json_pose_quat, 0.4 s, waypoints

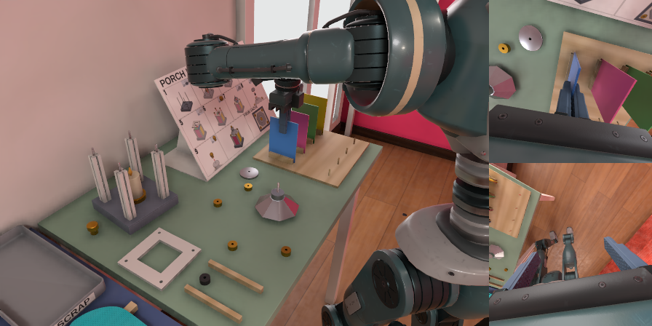R 357 -215 383, 0 0 -100, 0 -100 0, 110. L 454 245 106, 0 0 -100, 75 -66 0, 2. Base. Camera -458 493 614, 82 -12 -55, -15 -99 0
{"right": {"position": [0.357, -0.215, 0.383], "rotation": [0.000, -1.000, 0.000, 0.000], "gripper": 0.110}, "left": {"position": [0.454, 0.245, 0.106], "rotation": [0.002, -0.911, -0.413, -0.001], "gripper": 0.002}, "base": [0.000, 0.000, 0.000]}

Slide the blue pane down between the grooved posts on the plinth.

{"left": {"position": [0.454, 0.245, 0.117], "gripper": 0.000}}
